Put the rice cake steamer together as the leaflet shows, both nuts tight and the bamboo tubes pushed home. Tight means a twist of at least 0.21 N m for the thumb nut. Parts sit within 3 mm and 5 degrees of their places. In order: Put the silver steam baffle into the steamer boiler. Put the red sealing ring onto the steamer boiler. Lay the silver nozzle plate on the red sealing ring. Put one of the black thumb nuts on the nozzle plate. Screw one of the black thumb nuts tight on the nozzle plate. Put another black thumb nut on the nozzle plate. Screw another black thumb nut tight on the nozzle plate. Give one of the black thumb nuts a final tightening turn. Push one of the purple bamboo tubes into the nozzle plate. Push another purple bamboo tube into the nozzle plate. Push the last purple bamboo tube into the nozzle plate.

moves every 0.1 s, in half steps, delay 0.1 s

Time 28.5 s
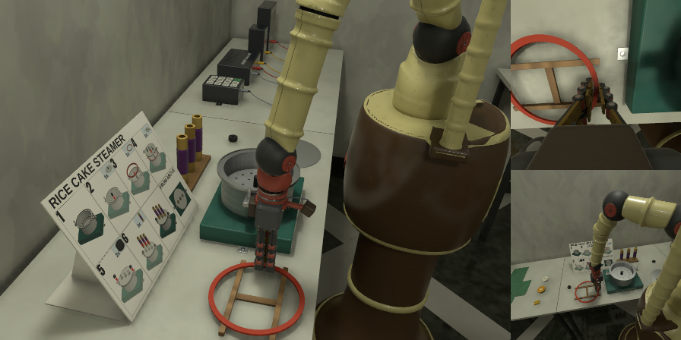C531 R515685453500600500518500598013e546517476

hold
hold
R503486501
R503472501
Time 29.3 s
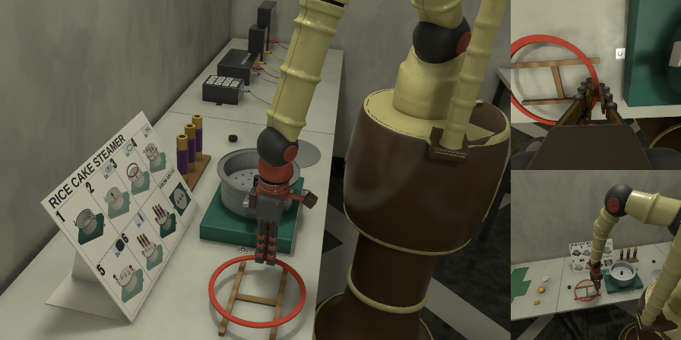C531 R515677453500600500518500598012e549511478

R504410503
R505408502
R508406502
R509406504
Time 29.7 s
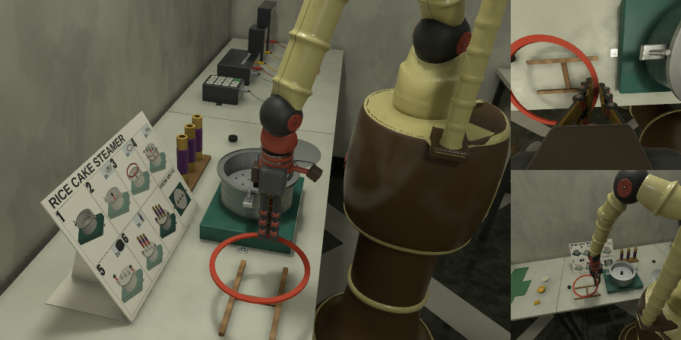C531 R515661453499600500518501598012e556499483

R506406511
R502410520
R501426536500504500500
R505446552502508499500
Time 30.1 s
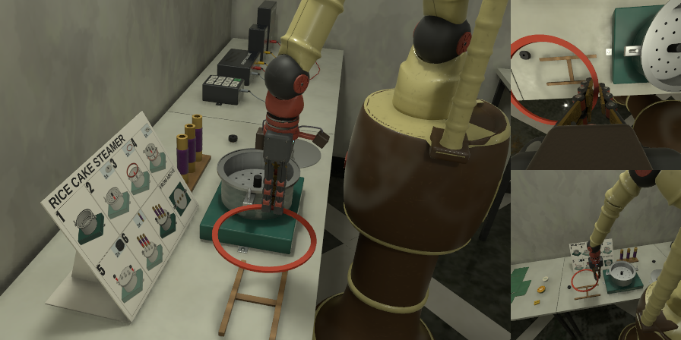C531 R516642455499600500518500598012e565487491

R510470572502512499500
R510486586502516499500
R513496595500516500500
R513496595500516500500
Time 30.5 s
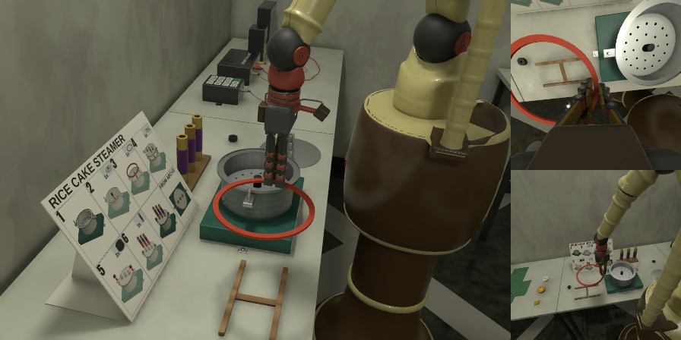C531 R517635471500600500527500596012e571480503

R515496594500516500500
R513496591503518501500
R511496592503518501500
R512496594503516501500
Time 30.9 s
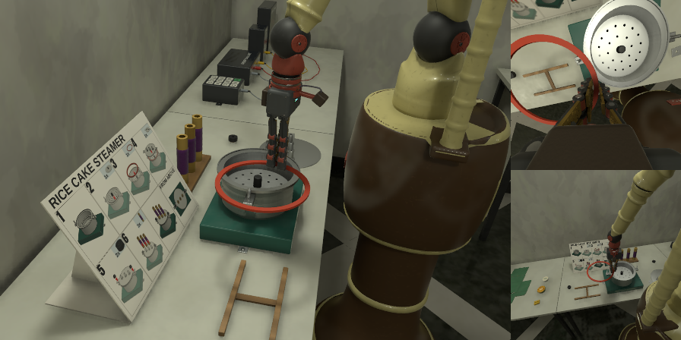C531 R520635487500600499537501593012e573478510

R513498595502516499500
R515498594502516499500
R515498594503516501500
R512498594503516501500
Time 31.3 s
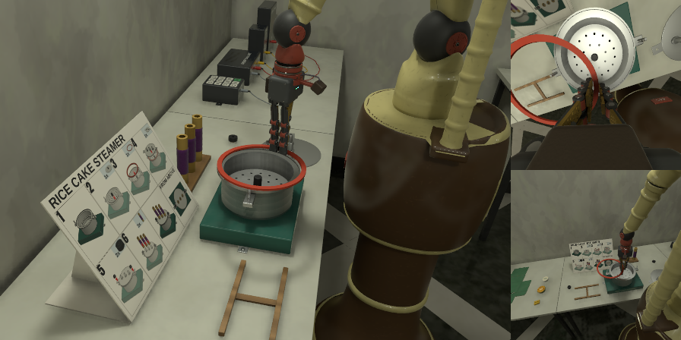C531 R522635509501600499549501587012e576475521

R509504584503516501500
R509514570502514499500
R505524552503510501500
R504530537
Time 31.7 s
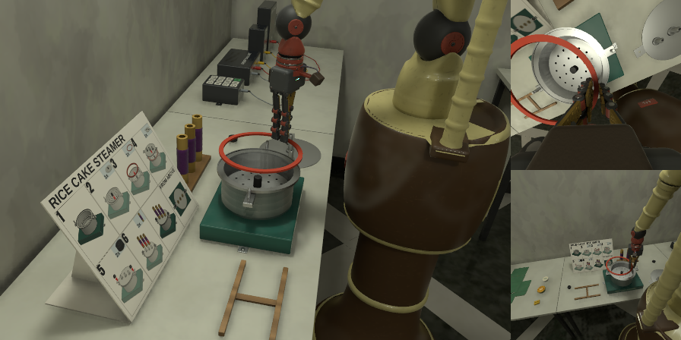C531 R524637524501600499558500582012e574476527

R503532523
R506532515
R505526509
R503518505
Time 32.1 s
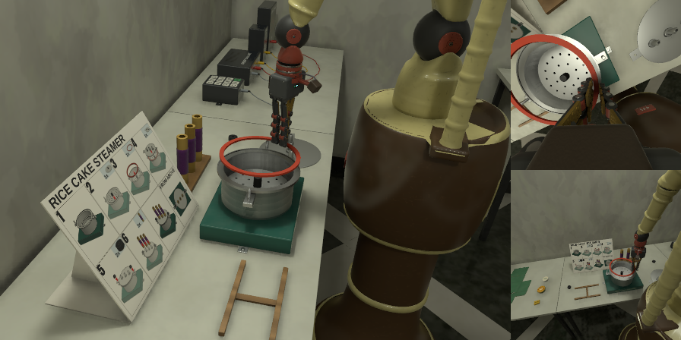C531 R525643528500600500559500581012e570479528

R502508504
hold
hold
hold
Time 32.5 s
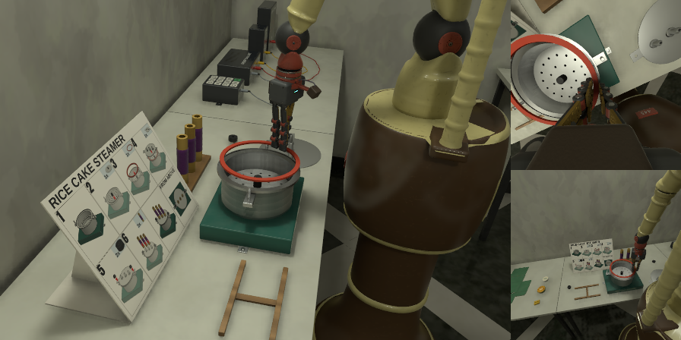C531 R525646529500600500559500581012e567481528

hold
R498500501502500499500
R498506501504500498500
R498508501
R504510503
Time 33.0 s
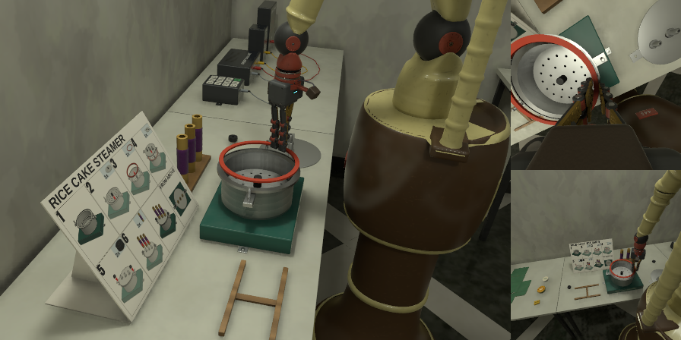C531 R524647529501600501559498581012e566482528

R504508503
R505506502
R502504499
R502504499
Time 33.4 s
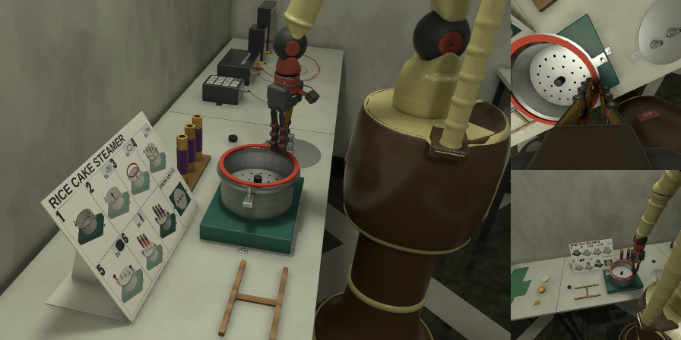C531 R524649529501600502559498581012e564483528

R503504501
R504502503
R505502504
R505502504
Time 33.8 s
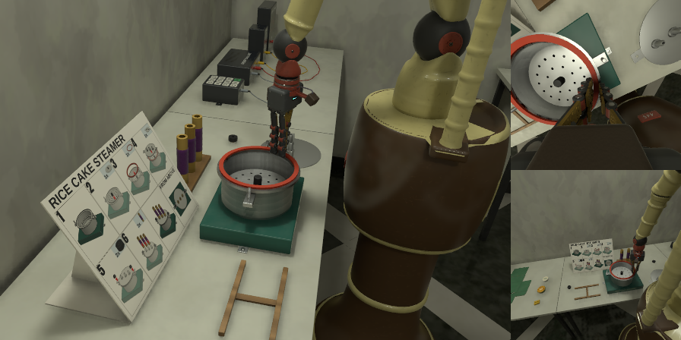C531 R524651529501600502559498581012e563484528

R504502503
R503502501
hold
R503500501
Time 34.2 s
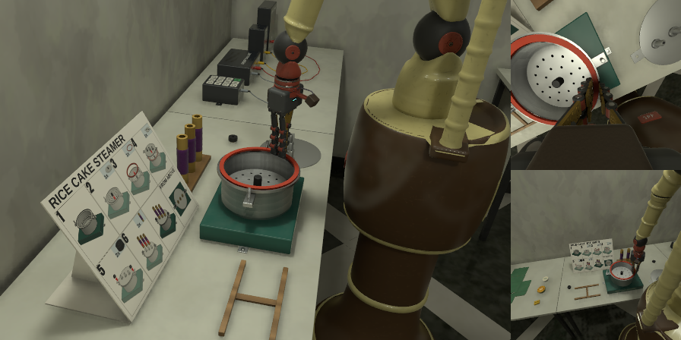C531 R525652529501600502559498581012e562485528

R503500501
R503496501
hold
hold
hold
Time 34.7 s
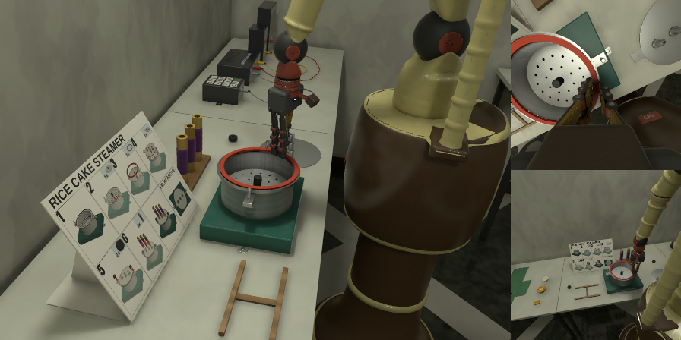C531 R525652529501600502559498581012e562485528

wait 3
R502498499
hold
R500496500499500498515
R501496502499500498514
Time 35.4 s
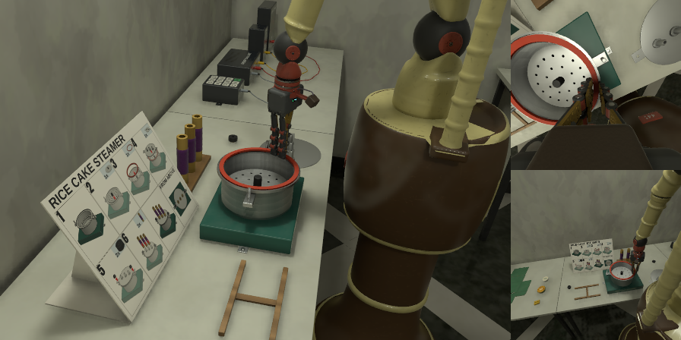C531 R525652529501600502559498581012e562485528

hold
hold
hold
hold
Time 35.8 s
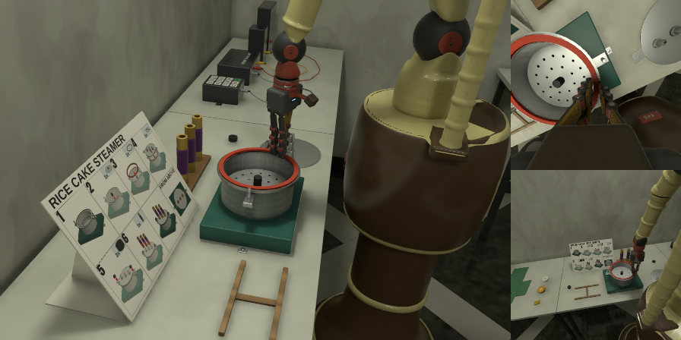C531 R524652529502600501559498581015e562485528

hold
hold
hold
hold
R504482498
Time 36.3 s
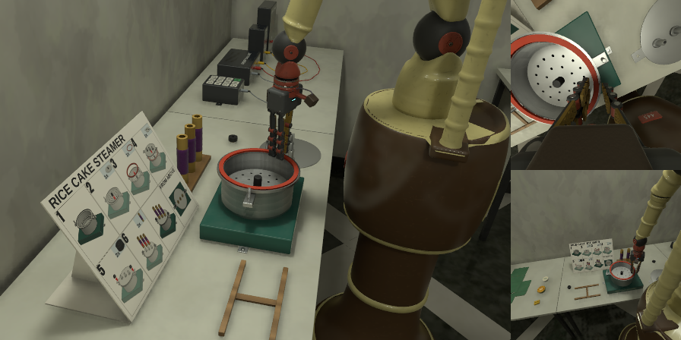C531 R524652529502600501559498581026e562485528

R504464498
R500446504
R500440513500498500506
R506444536500492500500
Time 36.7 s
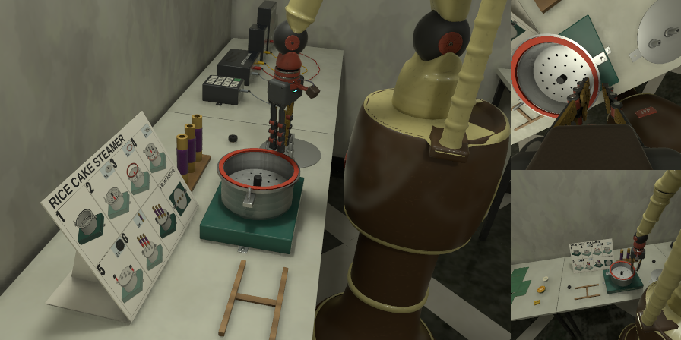C531 R524644529501600501559498581026e567481528

R514458559500484500500
R520482583500476500500
R520500599500472500500
R520510608500470500500
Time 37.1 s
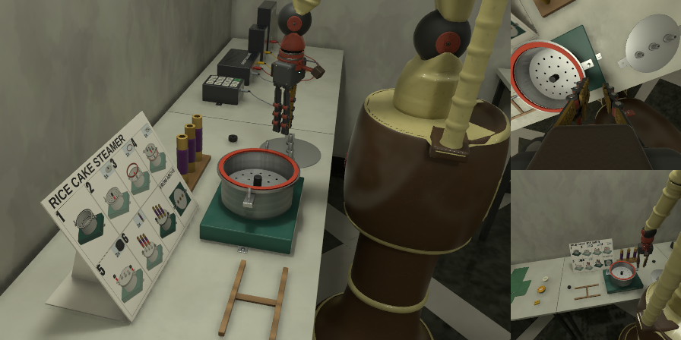C531 R527638542501600501548499588033e575476533

R522510611502470499500
R525510609503470501500
R529510607503470501500
R528512606503472501500
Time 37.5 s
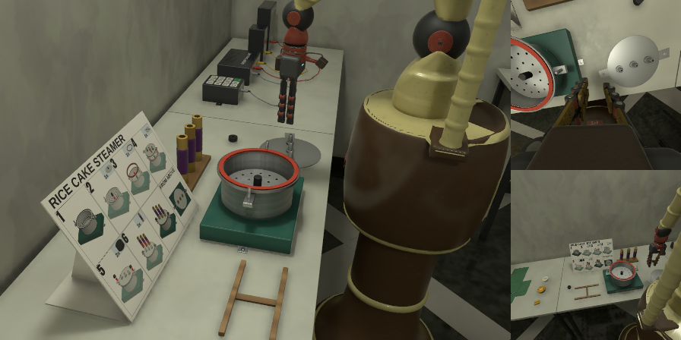C531 R531640563500600500529500596032e575477544

R525516605503472501500
R523528601503476501500
R524542599502480499500
R524560587502484499500
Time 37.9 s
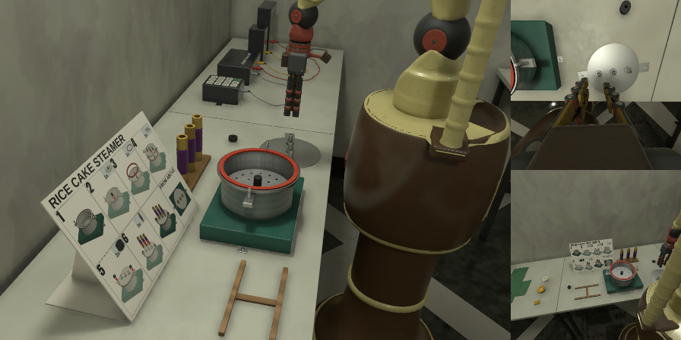C531 R536646586499600499509501600032e573482560

R520570574504488498500
R515574549504492500500
R512570526
R507562508
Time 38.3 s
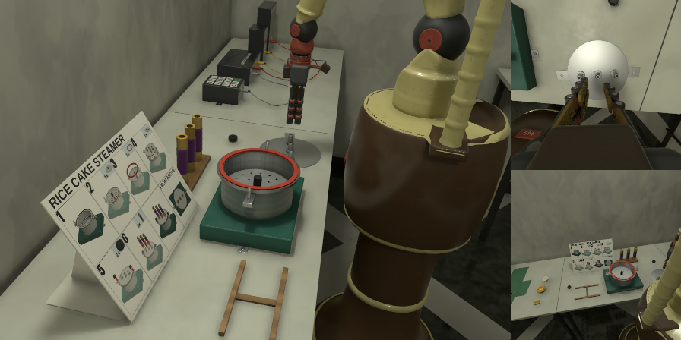C531 R539659597500600499503501600032e569491570

R501552502
R499540498
R497528499
R501514497
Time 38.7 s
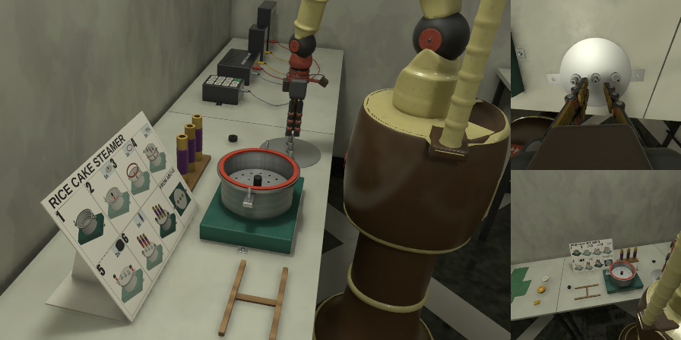C531 R539669598500600500503500600032e563499577

hold
R502496499
hold
hold
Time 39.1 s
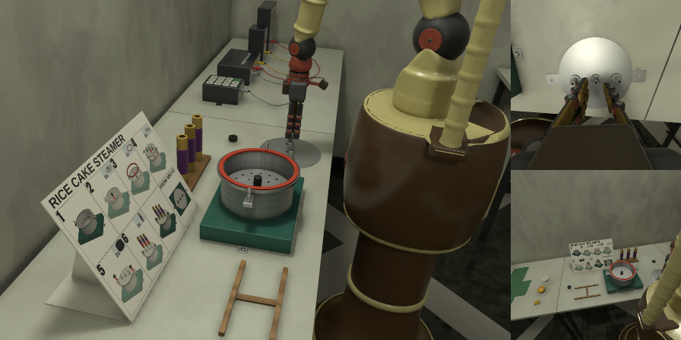C531 R539671598500600500503500600032e562501577

hold
hold
R499498498
hold
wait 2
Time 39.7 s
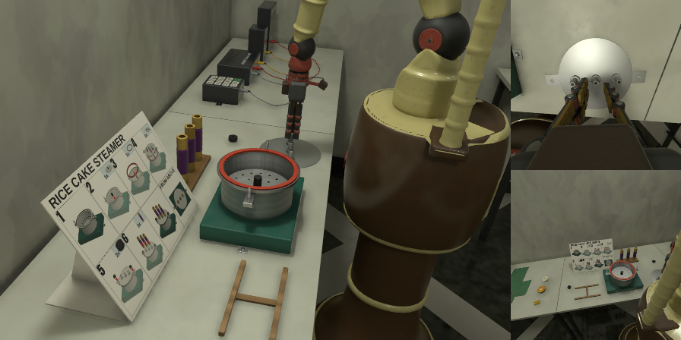C531 R538671598500600501503499600032e562501577

R502504499500500500503
R504512500
R504522498
R501530497500500500497
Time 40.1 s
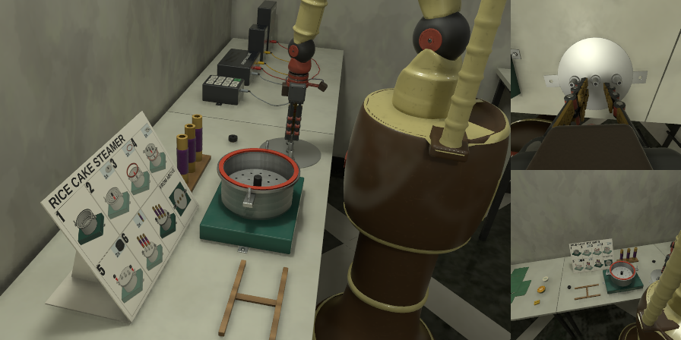C531 R538674598500600500503500600035e560504579

R501534497
R502534499
R504528500
R504524498500500500505
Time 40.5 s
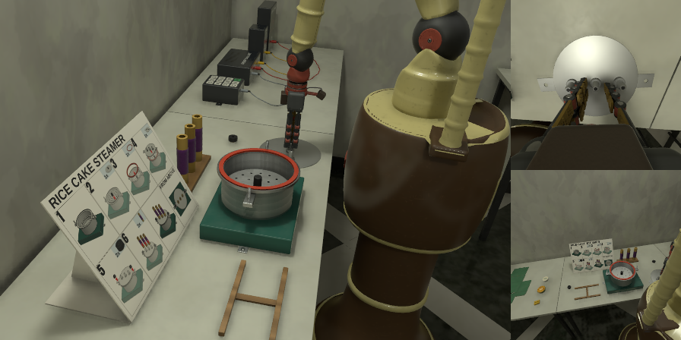C531 R538680598500600500503500600034e558508581

R500516500
R499510498
hold
hold
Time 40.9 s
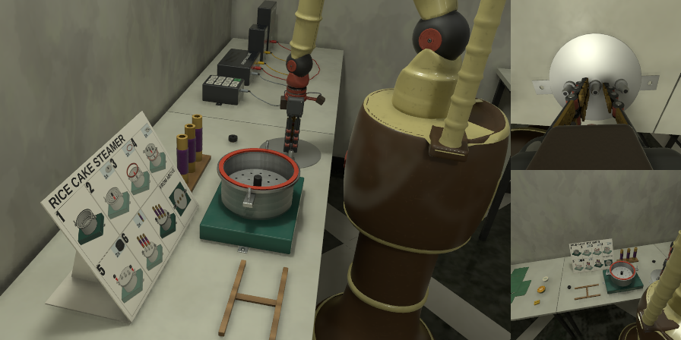C531 R538684598500600500503500600030e556512583

R502498499
R502498499501500502470
hold
hold
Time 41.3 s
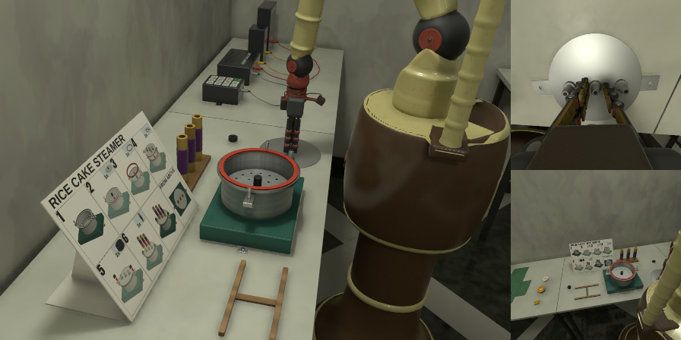C531 R538684598500600501503499600030e556513583

hold
hold
hold
hold
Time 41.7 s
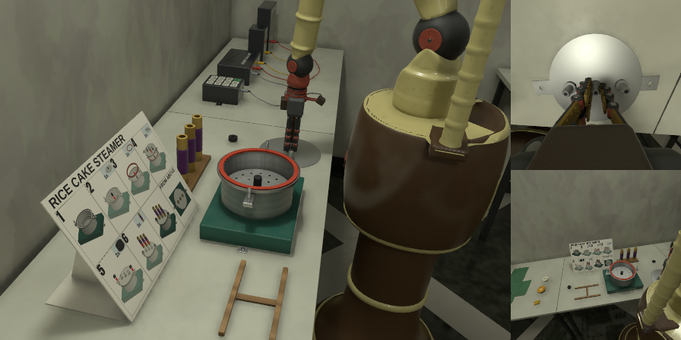C531 R538684598500600501503499600016e556512583

hold
hold
hold
hold
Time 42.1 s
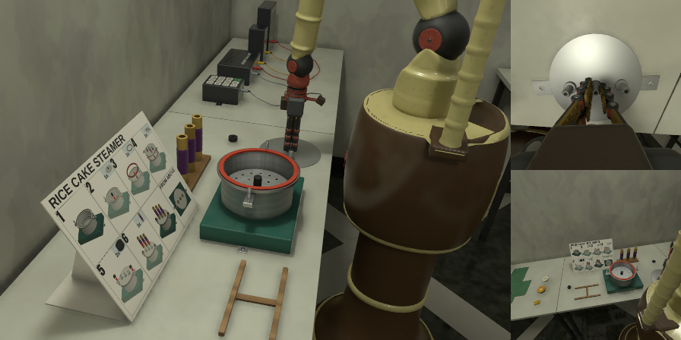C531 R538684598500600501504499600016e556512583

hold
R503484496
R503472496
R500454500
R501438502
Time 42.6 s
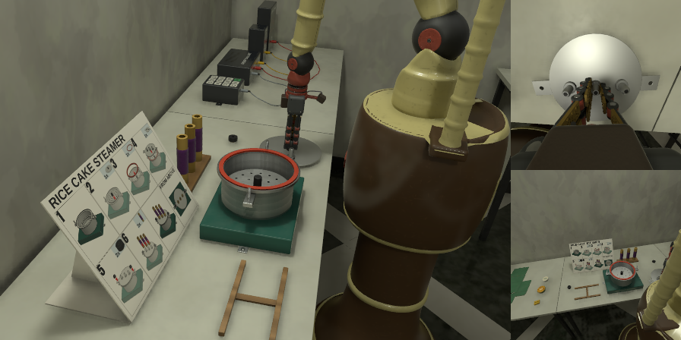C531 R539680598500600500503500600016e558509581

R498422501
R501414497
R500410496
R500406496
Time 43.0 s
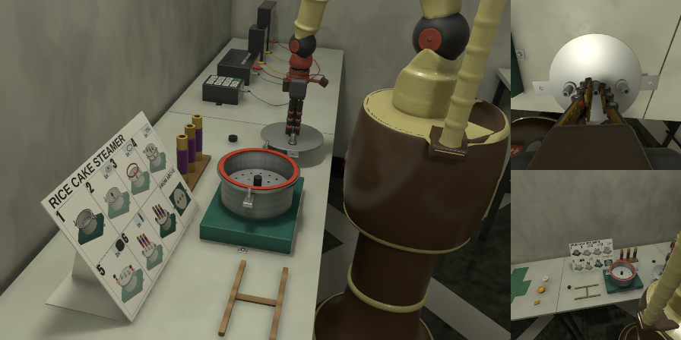C531 R538664598499600501503499600016e565496574

R498404492
R494404489
R493406488
R495410487
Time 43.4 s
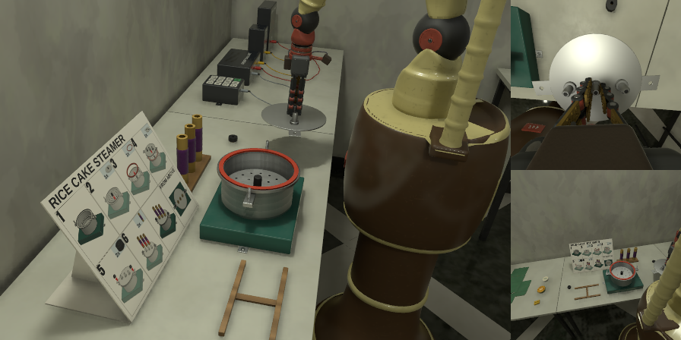C531 R538648597499600501503499600016e573486566

R496422475
R493436463
R486458441499502498500
R477474428
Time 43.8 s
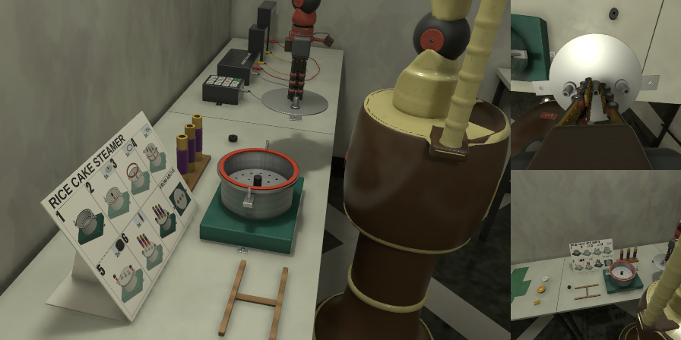C531 R536634591500600501503499600016e581477556

R472490415498504501500
R470492412498504501500
R472494411498504501500
R472490411498504501500
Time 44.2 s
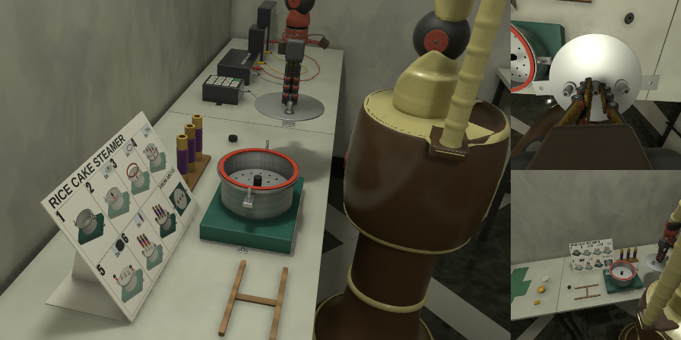C531 R531632574501600501506499600016e581475548

R472490411498504501500
R474492410498504501500
R476494410496504502500
R476494413496504502500
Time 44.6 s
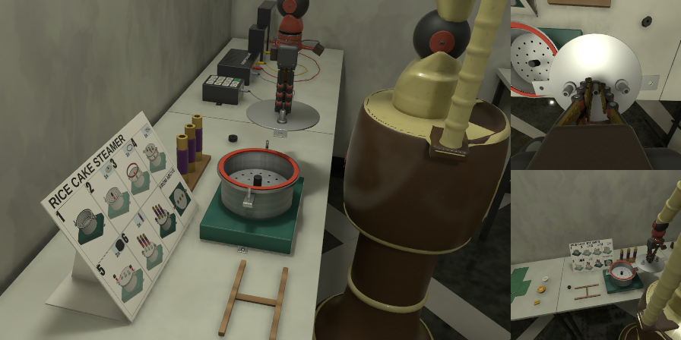C531 R525632556501600501509498600016e580474540

R473494412498504501500
R470494412498504501500
R470494412498504501500
R474492414496504502500
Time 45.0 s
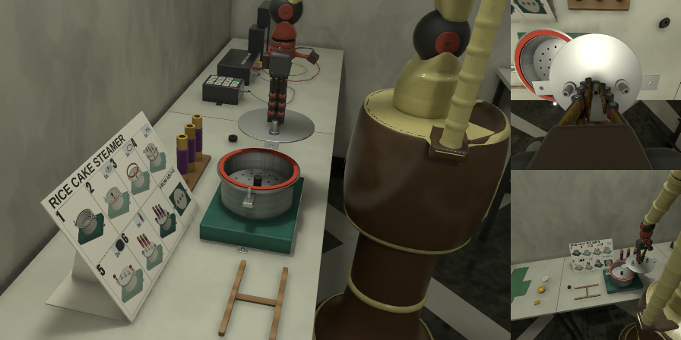C531 R518631536500600502512498599016e577474531

R476494415496504500500
R476496418496504500500
R476502427498504501500
R477512437498504501500
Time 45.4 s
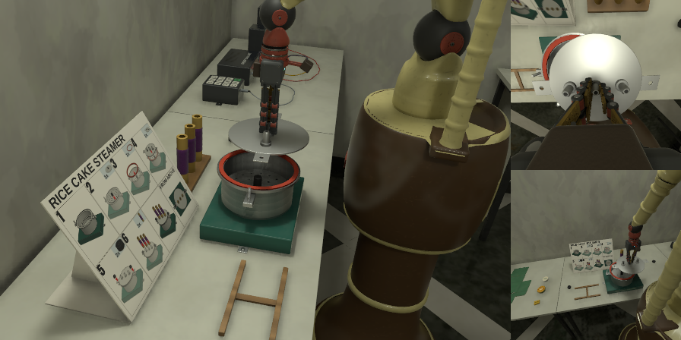C531 R514631521501600501515499599016e574475526

R484520450
R488526461
R494530476
R499530485
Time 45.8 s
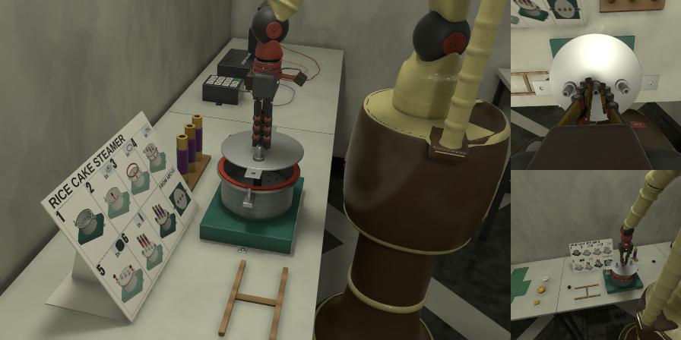C531 R510637511501600500516500599016e568479521

R502524492
R503516496
hold
R503498501
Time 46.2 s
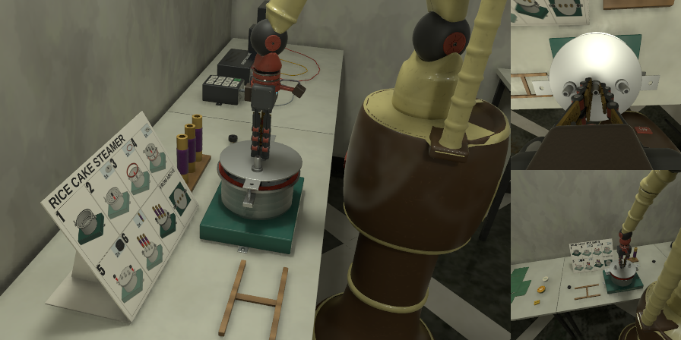C531 R510642509501600500516500599016e563482519

hold
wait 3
R502494504
hold
hold
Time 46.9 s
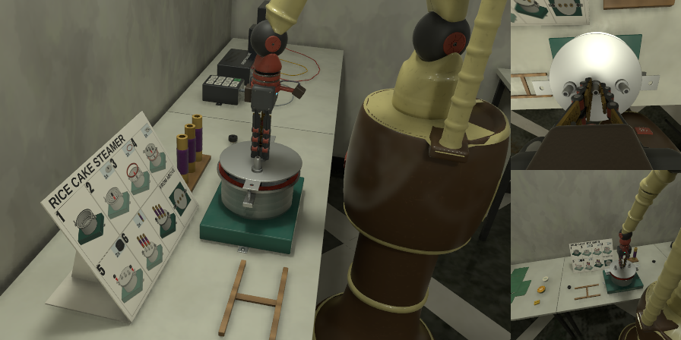C531 R510642509500600500516500599016e563482519

hold
R501494502
R498496505500502500500
R497500506
R498502505
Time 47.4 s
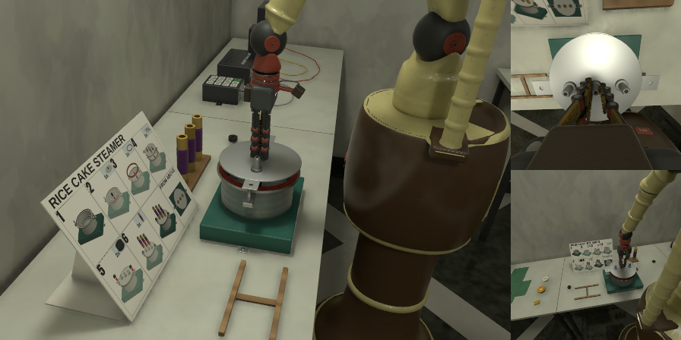C531 R509643510501600500517500599016e562483519

R500502504
hold
hold
hold
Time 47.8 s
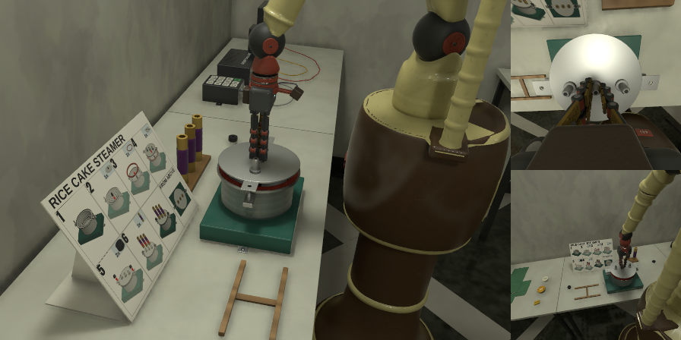C531 R509644510501600500517500599016e561484519

R502494499
hold
R502496499
R502498499
R503498501
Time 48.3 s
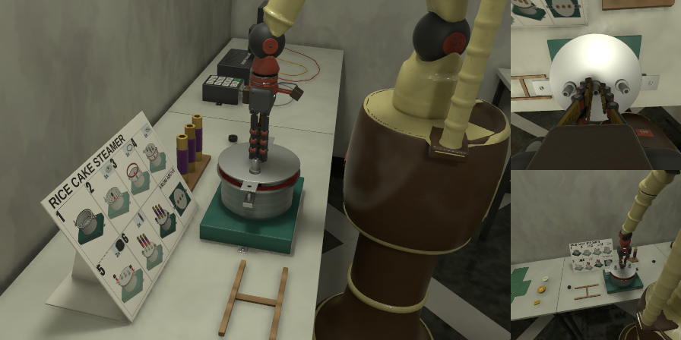C531 R509644510501600500517500598016e561484519

R503500501
R504500503
R504502503
R503500501
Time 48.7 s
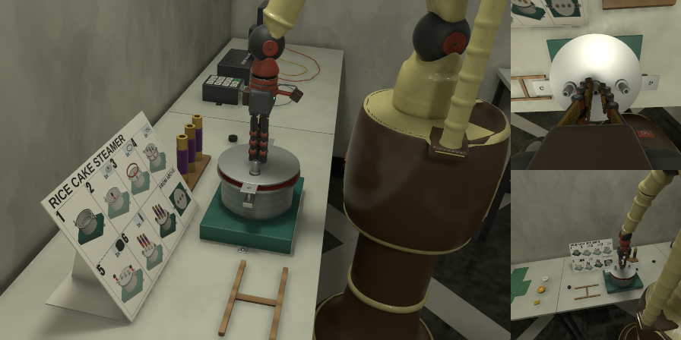C531 R509645510501600500517500598016e560484519

R503500501
R502500499
R504502500
R504502500
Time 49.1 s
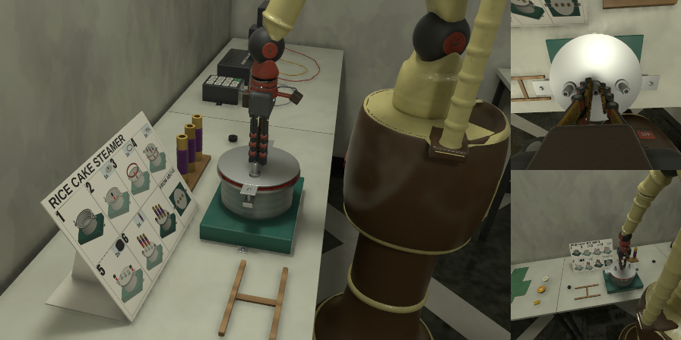C531 R509647510501600500517500598016e559485518

R503502501
R501500502
R501500502
R503502501
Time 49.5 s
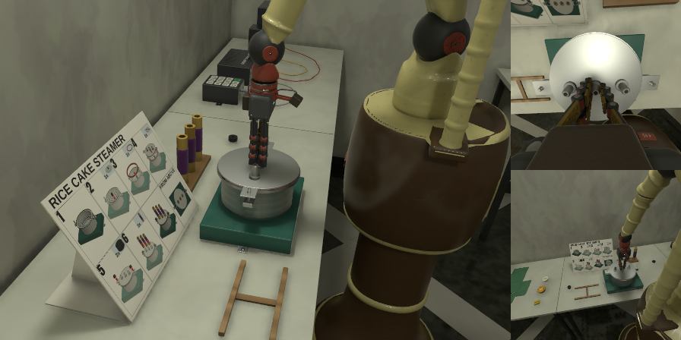C531 R509648510500600500517500598016e558486518

R503494501
hold
hold
hold
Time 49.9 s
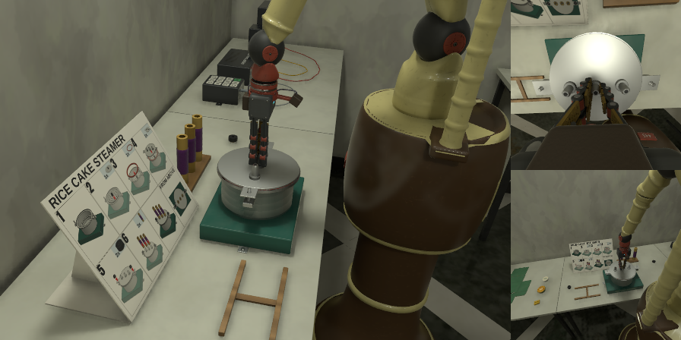C531 R509648510501600500517500599016e558486518

hold
hold
R503496501500500500515
hold
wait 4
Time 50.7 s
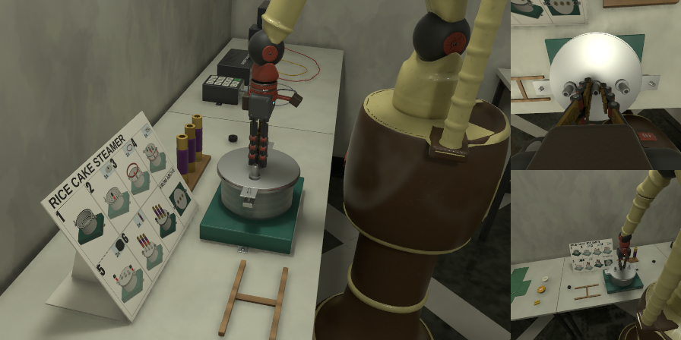C531 R509648510501600500517500598023e558486518

R504498503
hold
hold
hold
R501482502
